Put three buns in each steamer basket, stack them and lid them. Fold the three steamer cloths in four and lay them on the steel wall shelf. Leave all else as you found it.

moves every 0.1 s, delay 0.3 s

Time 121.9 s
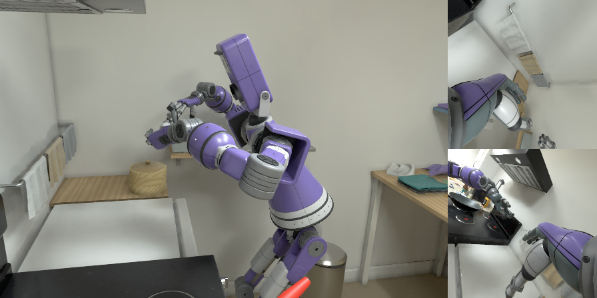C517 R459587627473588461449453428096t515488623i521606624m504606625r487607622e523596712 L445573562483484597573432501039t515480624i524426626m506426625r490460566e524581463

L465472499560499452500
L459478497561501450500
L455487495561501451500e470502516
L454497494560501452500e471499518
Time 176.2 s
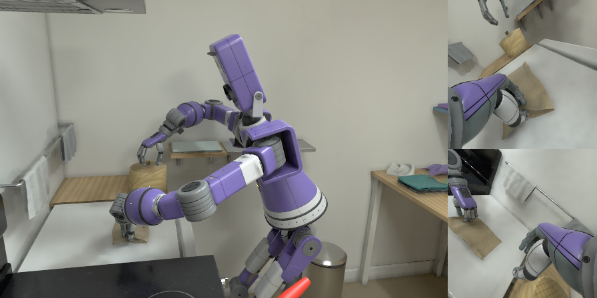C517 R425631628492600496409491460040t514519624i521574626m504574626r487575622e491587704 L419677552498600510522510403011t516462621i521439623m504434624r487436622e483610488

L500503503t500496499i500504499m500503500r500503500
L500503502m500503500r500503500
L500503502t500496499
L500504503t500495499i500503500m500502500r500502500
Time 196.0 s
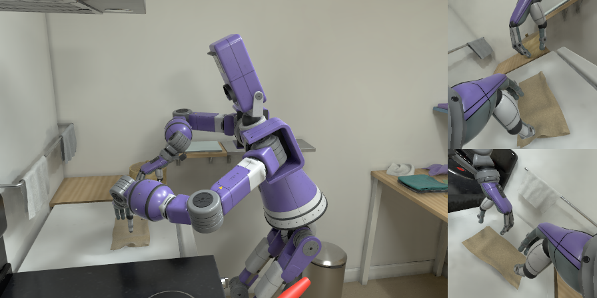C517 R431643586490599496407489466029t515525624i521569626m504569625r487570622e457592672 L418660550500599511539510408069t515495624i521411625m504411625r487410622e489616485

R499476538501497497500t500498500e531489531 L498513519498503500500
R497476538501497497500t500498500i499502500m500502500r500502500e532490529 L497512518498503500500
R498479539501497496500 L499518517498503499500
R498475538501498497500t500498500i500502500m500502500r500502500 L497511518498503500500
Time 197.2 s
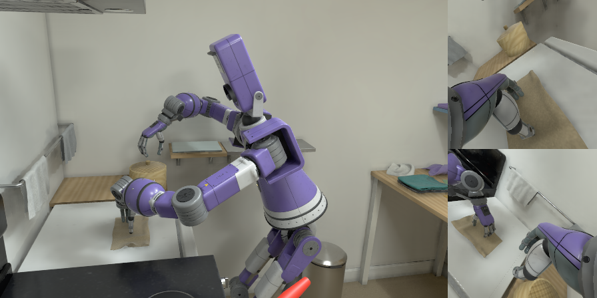C517 R428619625500600500410500457040t515520624i521574626m504574625r487575622e486583702 L415674569500600500524500403069t515495624i521411625m504411625r487410622e477621502

L501501500
L501504500
L500505500
L500505500
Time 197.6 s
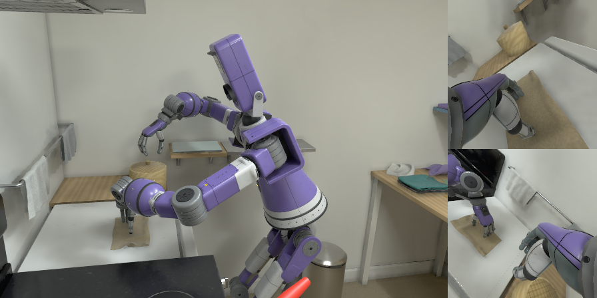C517 R428618626500600500410500457040t515520624i521574626m504574625r487575622e486583702 L415674570500600500524500403069t515495624i521411625m504411625r487410622e477621503

L500503500
hold
hold
hold
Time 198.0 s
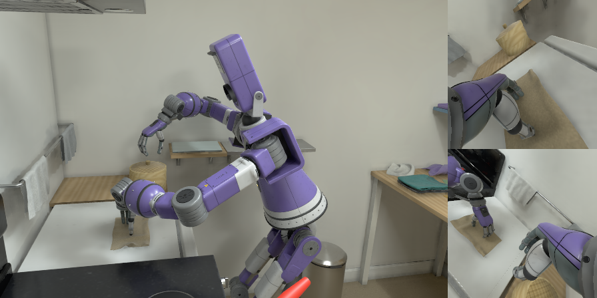C517 R428618626500600500410500457040t515520624i521574626m504574625r487575622e486583702 L415676570500600500524500403069t515495624i521411625m504411625r487410622e477622503

L500501500
L500503500
L500504500
L500504500
L500505500
hold
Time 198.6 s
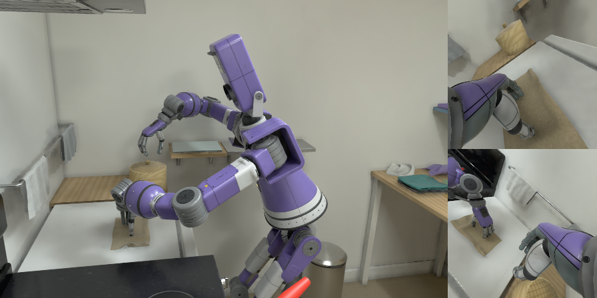C517 R428618626500600500410500457040t515520624i521574626m504574625r487575622e486583702 L415677570500600500524500403069t515495624i521411625m504411625r487410622e477622503

L500505499
hold
Lt501500500m500498501
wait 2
Lt500496500i500502500m500501500r500505500
L501505498t500491500i500505500m500502500r500507500
L501505497t500485500i499508500m500504500
L501505496t501480499i499511500m500507500r500504500
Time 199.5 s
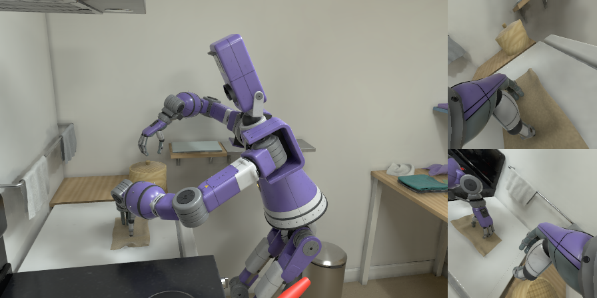C517 R428618626500600500410500457040t515520624i521574626m504574625r487575622e486583702 L415677570499600501524501403070t515496624i521411625m504411625r487410622e477623503

L501505496t501479498i500512500m500508500r500504500
L501505497t501486499i500510500m500507500r500506500
L501505496t500494499i500508499m500507500r500508500
R500500500 L501505495t500501500m500506500r500508500
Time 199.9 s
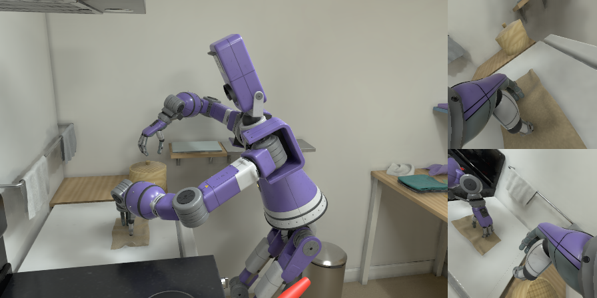C517 R428618626500600500410500457040t515520624i521574626m504574625r487575622e486583702 L415677569500600500524500403054t515485624i521417625m504415625r487417622e478622503

L501505495i500504500m500503500
L501504496t500507501i500499500m500499500r500499500
L502505496t499509502i500497501m500498501r500496500
L502505496t499509502m500498501r500495500
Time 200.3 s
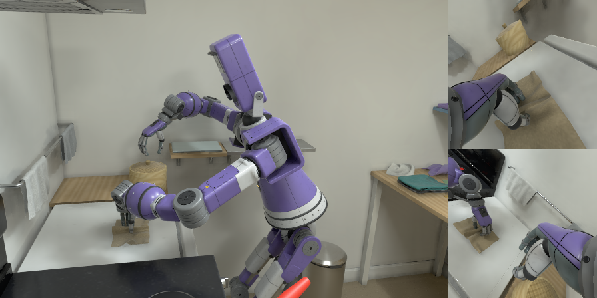C517 R428618626500600500410500457040t515520624i521574626m504574625r487575622e486583702 L415677568500600501524501403032t516472623i521425625m504424625r487426622e478623502

L501505496i500500501m500501501r500499500
L501506495t500506501
L501506495t500501500m500501500r500504500
L502506495t500494499i500503499m500501499r500505500
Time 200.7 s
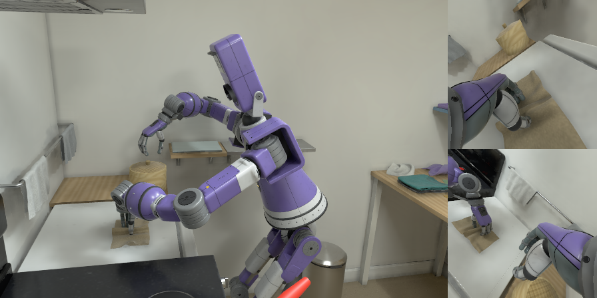C517 R428618626500600500410500457040t515520624i521574626m504574625r487575622e486583702 L415677567499600501524501403039t515478624i521424625m504423625r487424622e478623501

L502506496t501487498i500507499m500503499
L502505496t502480496i500512498m500505499
L501505496t502478494i500514498m500506499r500502500
L501505496t502483495i500512498m500507499r500503500
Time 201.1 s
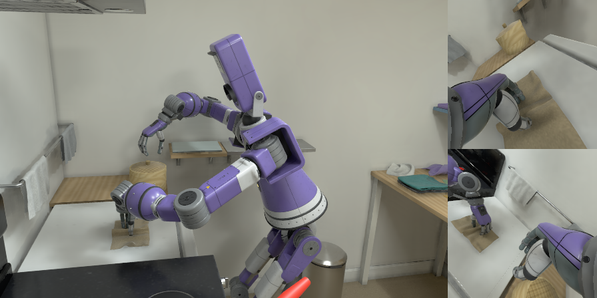C517 R428618626500600500410500457040t515520624i521574626m504574625r487575622e486583702 L415677566499600501524501403040t515479624i521424626m504424625r487427622e479623501

L501505496t501489496i500509498m500506499r500505500
L501505496t500497500i500505499m500505500r500505500
L501505495r500505500
L501505495t500501502i500503500r500504500
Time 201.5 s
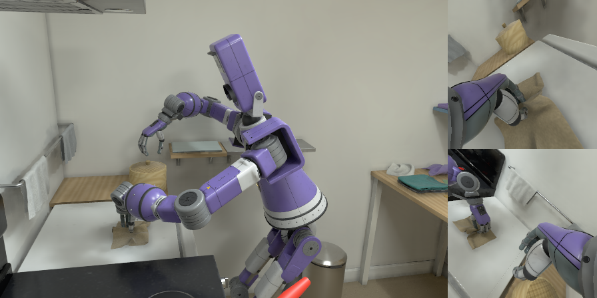C517 R428618626500600500410500457040t515520624i521574626m504574625r487575622e486583702 L416677565500600501524501403007t517456619i521437623m504431624r487430622e479623500

L501505495t500499500i500504499m500502500r500503500
L501506496t500499500m500502500r500503500
L501506496t500495499i500506499m500503500
L502506495m500503500
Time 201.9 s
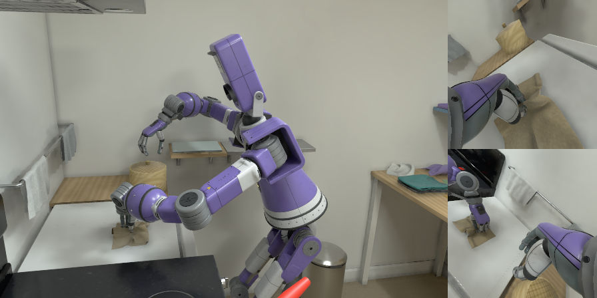C517 R428618626500600500410500457040t515520624i521574626m504574625r487575622e486583702 L416677564500600501524501403001t517454619i521439623m504436623r487436622e480623500

L502506495t501492497i499509498m500504500r500501500
L502506495t501490496i499510497m500505499r500502500
L501506495i500511497m500505499r500503500
L501506495t501489495i500511497m500505499
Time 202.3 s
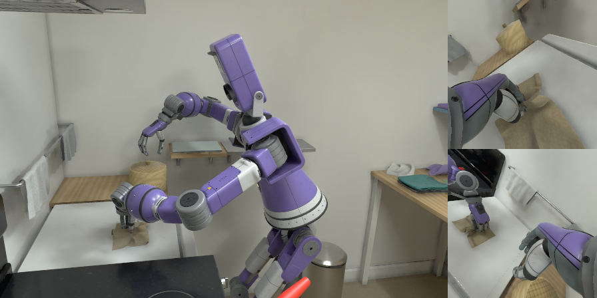C517 R428618626500600500410500457040t515520624i521574626m504574625r487575622e486583702 L416677564499600501524501403000t516453620i521440624m504438624r487439622e480623499

L501506495t501489495
L502506494t501488494i499512496m500506498r500502500
hold
hold
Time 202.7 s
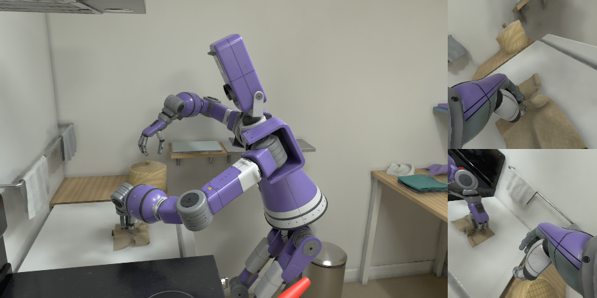C517 R428618626500600500410500457040t515520624i521574626m504574625r487575622e486583702 L416677563499600501524501403000t517453620i521441624m504439624r487442622e481623498

L501506497
L501505497t501487494
hold
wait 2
L500500499
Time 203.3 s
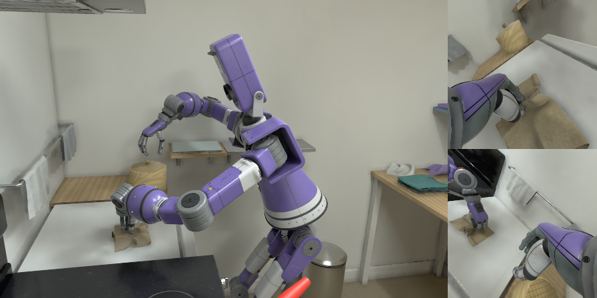C517 R428618626500600500410500457040t515520624i521574626m504574625r487575622e486583702 L417677562500600501524501403000t516453620i520441624m504440624r487444622e481623498

L501500499
L500497499i500512496
L500493499m500505498r500501500
L500489499
L500488499i499512495
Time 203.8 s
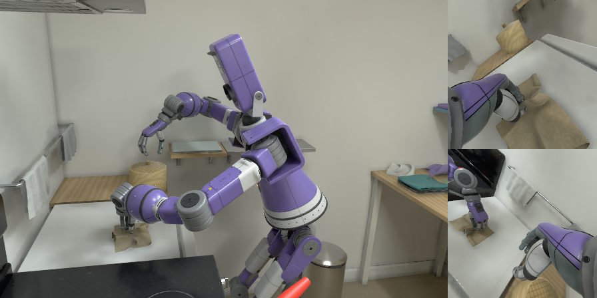C517 R428618626500600500410500457040t515520624i521574626m504574625r487575622e486583702 L417677561500600500524500403000t516453620i520441624m504441624r487444622e481622497

L500488499t501487494
L500489500m501504499
L500490500
L500489499499501499500
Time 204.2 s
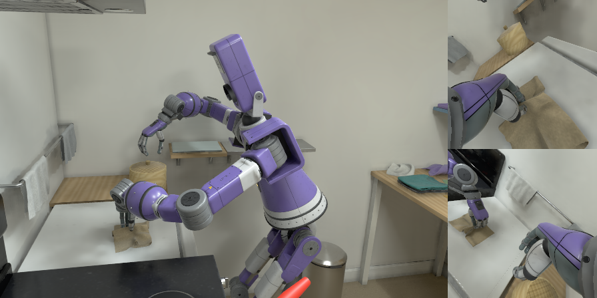C517 R428618626500600500410500457040t515520624i521574626m504574625r487575622e486583702 L417673561500600500524500403000t516453620i521441624m504443624r487444622e481621497

L500488499t501486494
L500490500i499513496
L500494500r500501500
Lm500505498
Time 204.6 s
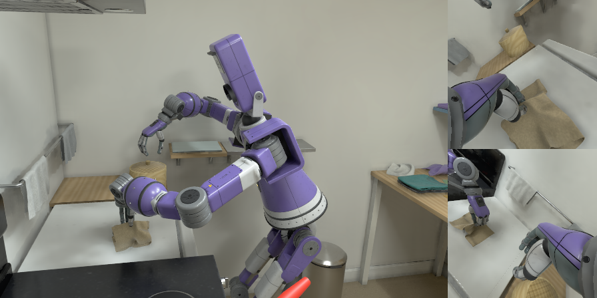C517 R428618626500600500410500457040t515520624i521574626m504574625r487575622e486583702 L417668561501600499523499403000t516453620i521441624m504443624r487445622e480619496

Lt502485493i500514495
Lm500505498r500501500
hold
hold
Lm501505498
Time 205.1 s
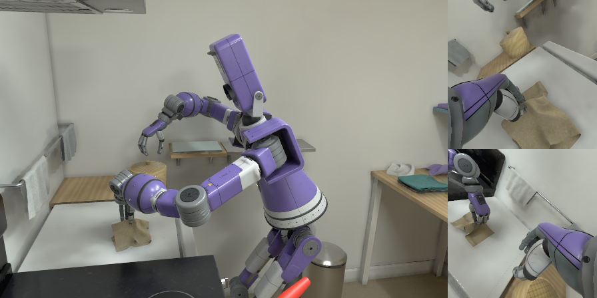C517 R428618626500600500410500457040t515520624i521574626m504574625r487575622e486583702 L417666561501600499523499403000t516453621i520442625m504443624r487445622e480618496

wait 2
R501504496500500501500 Lr500501500
R503508491500500502500 L500499500
R505514485499500503500
R505518480498500504500 L499498501
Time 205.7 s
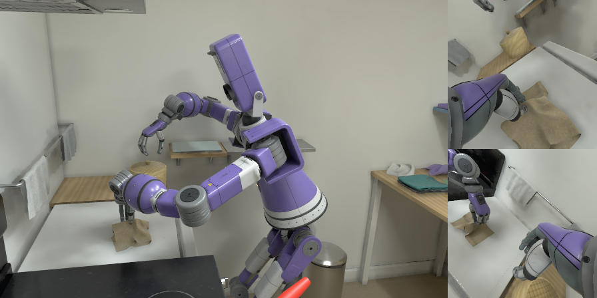C517 R428618626500600500410500457040t515520624i521574626m504574625r487575622e486583702 L417666561501600499523499403000t517453621i521442625m504444624r487446622e480618496

R507523474497501506500 L499498502
R509528469497501507500 L499498502
R510530468497501507500 L499498502
R511530466497501507500 L499497502
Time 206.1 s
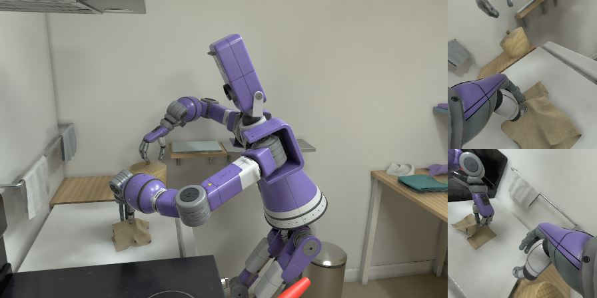C517 R430624619495600498410494457040t515520624i521574626m504574625r487575622e484584701 L417665561501600499523499403000t517453621i521442625m504444624r487447622e480618496

R511530466497501508500e474516480 L499497502
R511529466497501508500 L499497502
R509527467497501507500 L498498502
R508527466497502507500 L498499502
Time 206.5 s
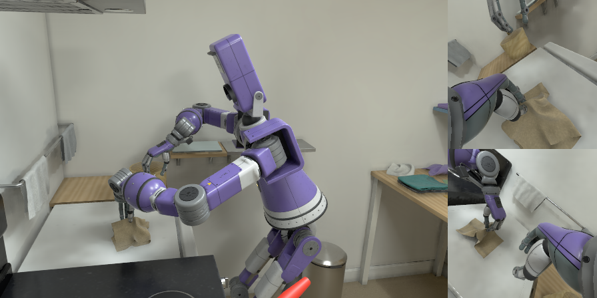C517 R434636606485599494410484459040t515520624i521574626m504574625r487575622e476590695 L416664562501600499523499403000t517453621i521442625m504444624r487447622e479617496

R506526464497503508500 L499497501
R507525462497504509500e473533454 L499497501
R508524460497505509500e475533449 L499497501
R507522460498505508500e481533446 L499498502
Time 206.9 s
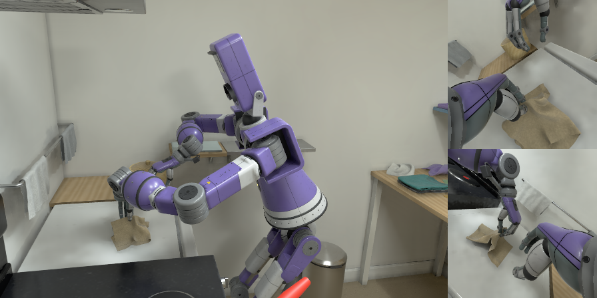C517 R438648592475596490411473463040t515520624i521574626m504574625r487575622e466599684 L416663563501600499523499403000t517453621i521442625m504444624r487447622e478616497

R506521460498505508500e488532448 L499497502
R505521462498505508500e494529450 L499497502
R505518467498504507500e498524457 L499498501
R504514471498503506500e500520464 L499498501
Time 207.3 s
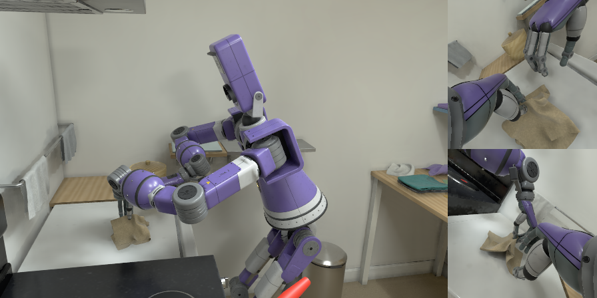C517 R441657575463592488413461470040t515520624i521574626m504574625r487575622e456613663 L415662563501600499523499403000t517453621i521442625m504444624r487447622e478616498

R503510479498502504500e501514473 L499499501
R502507485499502503500e502509481
R501504492 L500499501
hold
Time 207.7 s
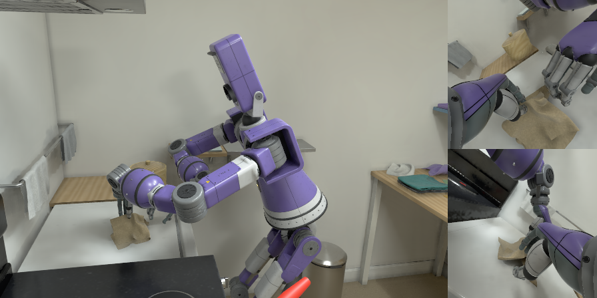C517 R443664562454588487416452476040t515520624i521574626m504574625r487575622e456624644 L415661563501600499523499403000t517453621i521442625m504444624r487447622e477616498

hold
hold
R500500500
hold
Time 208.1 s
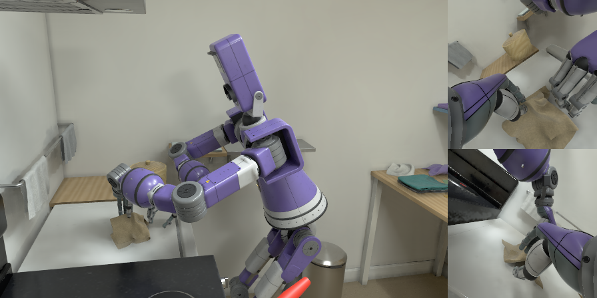C517 R443665559452587488416450478040t515520624i521574626m504574625r487575622e457626639 L415661564501600499523499403000t517453621i521442625m504444624r487447622e477616498

R499502500499500503500t500498500i500501500m500501500r500501500
R497505500498500506500
R495507500498499509500t500497500i500502500m500502500r500502500
R493508500498499510500
R493508500498499510500t500498500i500502500m500502500r500503500
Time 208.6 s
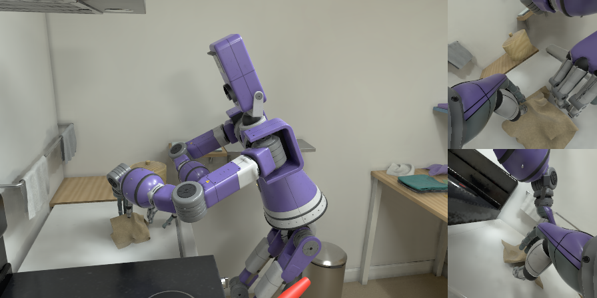C517 R443666559450585487417448478041t515519624i521575626m504575625r487575622e457626639 L415661564501600499523499403000t517453621i521442625m504444624r487447622e477616498

R493508500498500510500i500502500r500502500e502504497
R493508500497500510500t501498500i500503500m500502500r500503500e502504496
R493507500497499510500m500502500e502504496
R492506499498499509500
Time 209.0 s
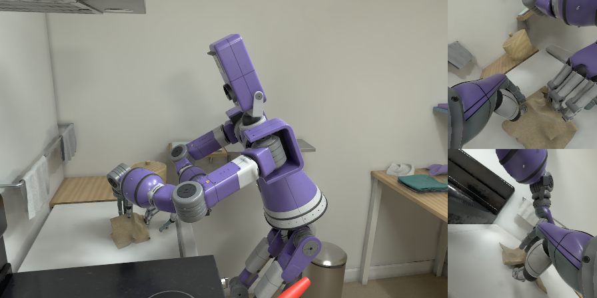C517 R440669559439577483426436479045t514517624i521577626m504577625r487578622e458629639 L415661564501600499523499403000t517453621i521442625m504444624r487447622e477616498

R490504498499500506500t500499500
R490502498
R490501498
R489500499
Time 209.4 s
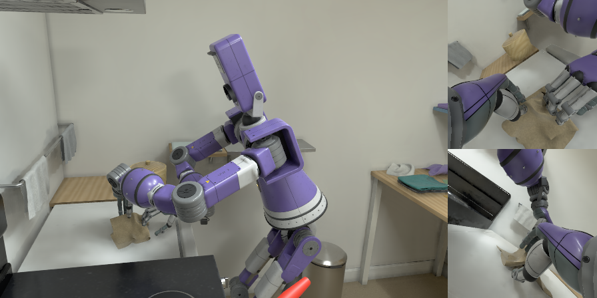C517 R436671558429568480435426481049t515515624i521579626m504579625r487580622e459630638 L415661564501600499523499403000t517453621i521442625m504444624r487447622e477616498

R489501499
R491500499
R493500499
R495500499
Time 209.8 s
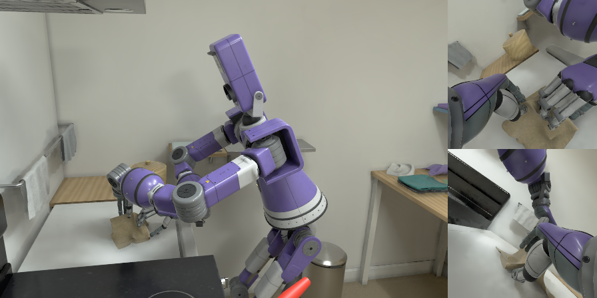C517 R432671557428567480436426482050t515515624i521579626m504579625r487580622e459630638 L415661564501600499523499403000t517453621i521442625m504444624r487447622e477616498

hold
hold
hold
R499500500t500501500i500499500m500499500r500499500
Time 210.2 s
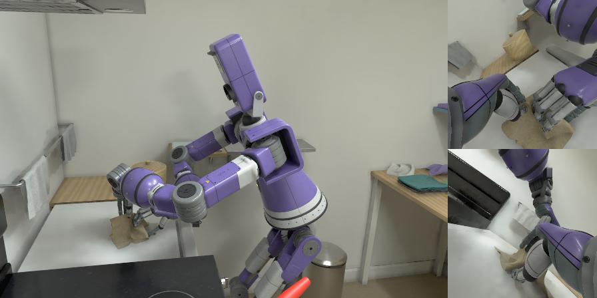C517 R429671557428567480436426482050t515515624i521579626m504579625r487580622e458630638 L415661564501600499523499403000t517453621i521442625m504444624r487447622e477616498

R498500500t500502500i500497500m500497500r500497500
R497500501t500506500m500498500r500494500
R497501501t500512499i499493499m500497499r500494500
R497501501t501518497i499490498m500495499r500495500
R497501500t501515497i500491498m500494499r500496500e498497499
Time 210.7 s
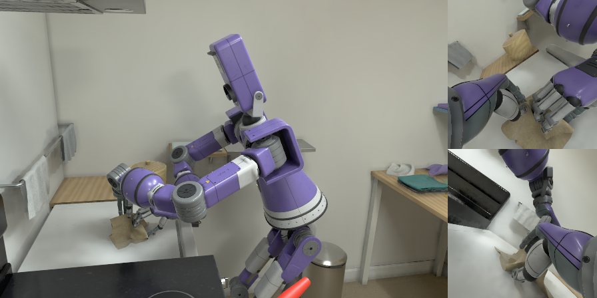C517 R429671557428567480436426482047t515516624i521578626m504577625r487578622e458629638 L415661564501600499523499403000t517453621i521442625m504444624r487447622e477616498

R497501500t501512497i500492499m500494499r500495500
R498502500t500507498i500494499m500494499r500494500
R499503501500499500500t500505499i500495500m500495500
R500503501t500504500i500496500m500496500r500496500
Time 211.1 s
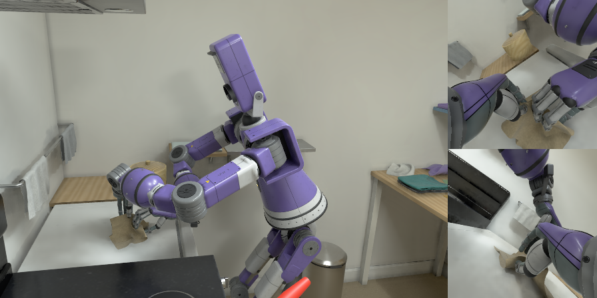C517 R427672557428567480436426482021t516533622i521567624m504572624r487572622e458629638 L415661564501600499523499403000t517453621i521442625m504444624r487447622e477616498

R501503501t500504500i500497500m500497500r500496500
R502503500t500504499i500496499m500496499r500495500
R503502500t500504499i500496499m500496500r500495500 Lt501484493
R503501500m500496500
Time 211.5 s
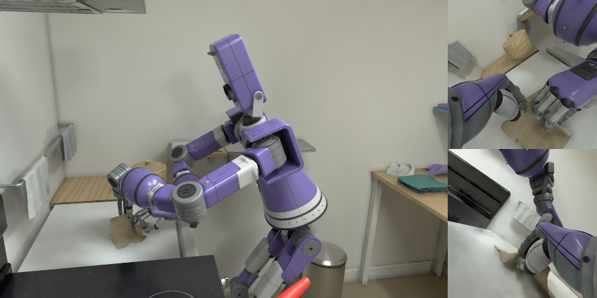C517 R427673557428567480436426481009t516540621i521561624m504566624r487566622e458629638 L415661564501600499523499403000t517453621i521442625m504444624r487447622e477616498

Rt500502500i500498500
Rt500503500i500497500m500498500r500498500 Li499515494
Ri500496500m500498500r500498500 Lt501484492
Rt500505499m500497500r500497500 Lm500506497
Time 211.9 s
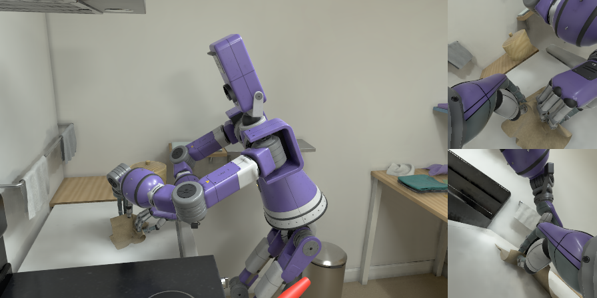C517 R428674558429567480436426481002t516543620i521558623m504561624r487561622e458629638 L415661564501600499523499403000t517452621i522441626m504444624r487447622e477616498

Rt500506498i500495498m500497499r500497500
Ri500494498m500497499r500497500
Rt500507498 Lm500505498
hold
Rm500497500
Ri499492498r500498499 Li498516494r500501500
Rt500507497
Rt500508497m500497499
Rt500509497i500491497m500496499r500498500
hold
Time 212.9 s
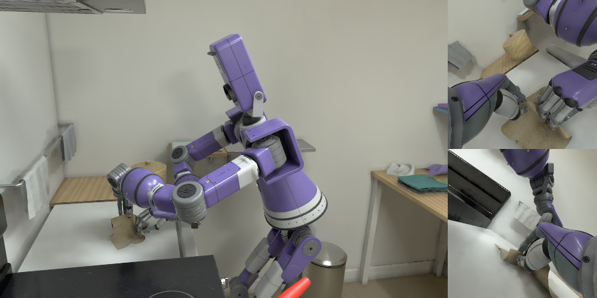C517 R428674558429567480436426481000t516543622i521558625m504558624r487555622e458630638 L415661564501600499523499403000t517452621i522441626m504445624r487447622e477616498

hold
Rt500510496 Lt500492496i498510496m501501499r500497500
Ri499490497r500499500 Lt499507501i499502499m500496501r500492500
Rm501496498 Lt498515503i499497500m500493501r500490500
Rr500499500 Lt499517503i500496500m500493501
Rt500511496r500499500
Lt500505501
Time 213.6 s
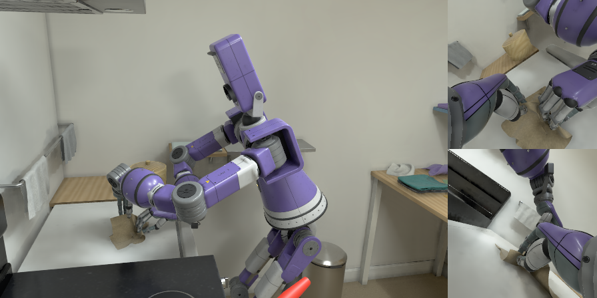C517 R428674558429567480436426481000t517543622i521558625m504556625r487553622e458630638 L415661564501600499523499403000t516456622i521442625m504443624r487443622e477616498

Lt500501500
Lt500502500i500497500m500497500r500497500
Lt500505500i500494500m500495500r500494500
Li500495500m500495500
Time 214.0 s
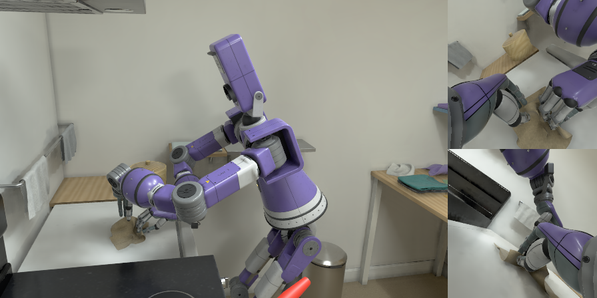C517 R428674558429567480436426481000t517543622i521558626m504556624r487552622e458630638 L415661564501600499523499403018t515470625i521437626m504437625r487438622e477616498

hold
hold
hold
L499499500t500501500i500499500m500499500r500498500
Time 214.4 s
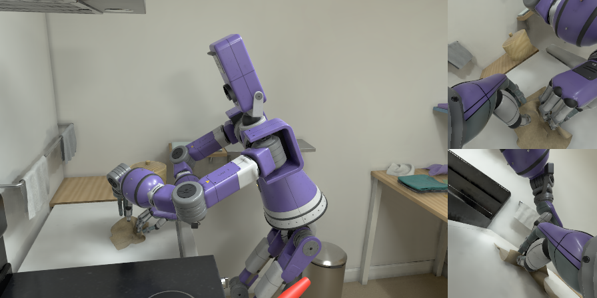C517 R428674558429567480436426481000t517543623i521558626m504556624r487552622e458630638 L415661564501600499523499403027t515474625i521432626m504432625r487432622e477616498

L499494497
L498488494501499501500t500502500i500498500m500498500r500498500
L499483488t500503500i500497500m500497500r500497500
L499483484502498499500r500498500
L499487485505494496500t500503500i500497500m500497500r500497500
L500494488508489494500e508499488
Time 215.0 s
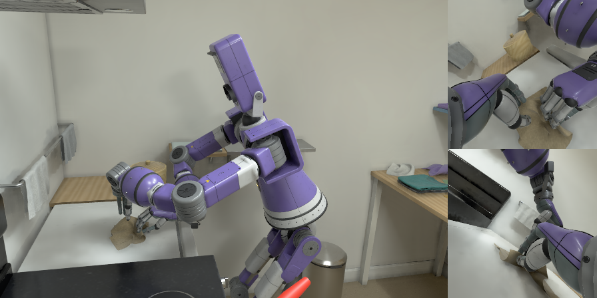C517 R428674558429567480436426481000t517543623i521558626m504556624r487552622e458630638 L414659563500600500524500403030t515475625i521431626m504431625r487430622e477615497

L501499489509487493500t500503500i500498500m500498500r500498500
L501499488509487493500i500498500m500498500r500498500
Rr500499500 L501499488509487493500t500503500i500498500m500498500r500498500
L501499487509487493500i500498500m500498500r500498500
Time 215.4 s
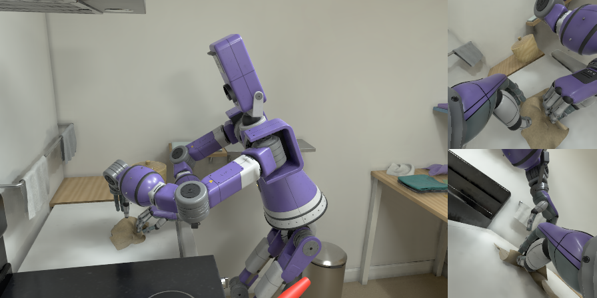C517 R428674558429567480436426481000t517543623i521558626m504556624r487552622e458629638 L414653557504600506532505405037t515479625i521427626m504427625r487426622e480613493

L501500486509487493500t500503500i500498500m500498500r500498500
L502501486510488493500i500498500m500498500r500498500
L502501486510487493500t500502500i500498500m500498500r500498500
L502501486509487494500t500502500i500498500m500498500r500498500
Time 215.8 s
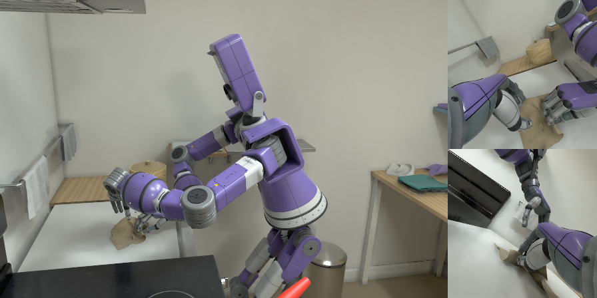C517 R428674558429567480436426481000t517543623i521558626m504556624r487552622e458629638 L415653553511597521550513414042t515482625i521425626m504425625r487424622e485615488

L502501486509487494500t501502500i500498500m500498500r500498500
Ri499490496 L502501486509487493500t501502500i500498500m500498500r500498500
L501500486509487493500t500503500i500498500m500498500r500498500
L502500486509487493500i500497500m500498500r500497500
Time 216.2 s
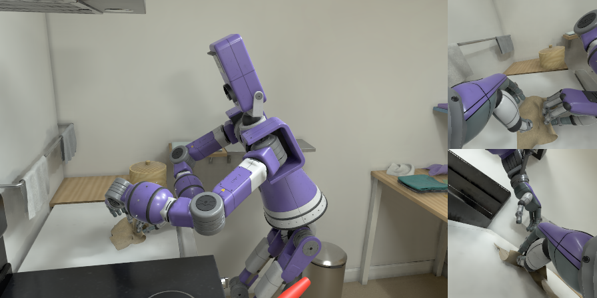C517 R428674558429567480436426481000t516543623i521558626m504556624r487551622e458629638 L416653548514592537566519427046t514484625i521422626m504422625r487422622e492618483

L502501486510487493500t500503500m500498500
L502501486510487493500i500497500m500497500r500497500
R499498501500500499500 L502501486509488493500t500502500
R498495502500500498500 L503501486509487493500t500503500i500497500m500497500r501497500e516499489
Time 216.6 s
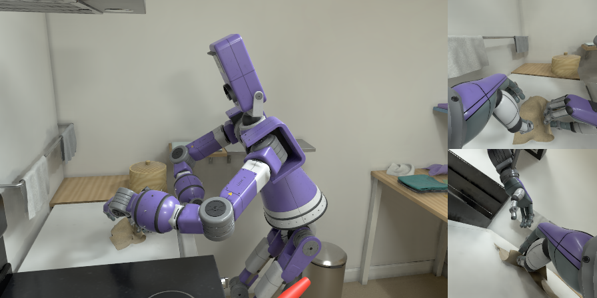C517 R428674558429567480436426481000t516543622i520558625m504556624r487551622e458629638 L417653542514585551580521444052t515487625i521420626m504420625r487419622e498620479

R497491502501501497500 L503501487509487494500i500498500e516498490
R497487502501501496500 L503501486510487493500t500503500i500498500m500498500r500498500e517499491
R496482503501500494500 L503501486510487493500
R495481504502500493500 L503502487510487493500t500502500i500498500m500498500r500498500
